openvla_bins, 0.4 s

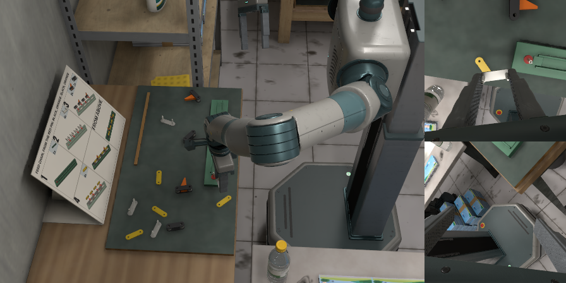R 151 -340 1979, 7 98 16, -46 -11 88, 128. L 27 121 1682, 3 62 78, -25 -76 61, 43. Base. Camera 1496, -3 -61 -79

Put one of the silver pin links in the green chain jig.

128 128 128 128 128 128 255 120 88 159 130 153 160 69 128 128 128
